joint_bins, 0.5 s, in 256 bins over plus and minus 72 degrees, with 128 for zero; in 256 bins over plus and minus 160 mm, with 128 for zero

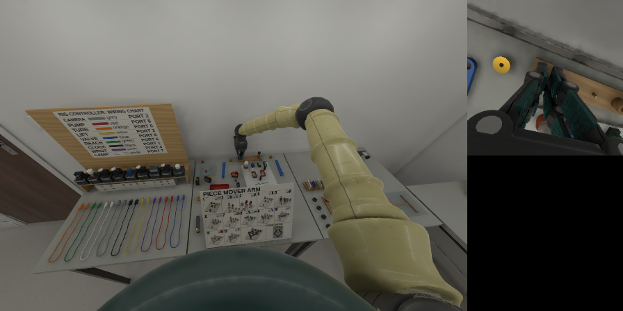R joints 96 14 39 65 -60 -47 32, 923 -124 45, 7 0 -100, 9 -100 0, 7. Torso joints 775. Base. Head -5 45. Camera 131 -8 846, 70 -6 -71, -9 -100 0

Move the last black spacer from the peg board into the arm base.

135 130 128 133 129 125 129 0 123 128 128 128 128 128
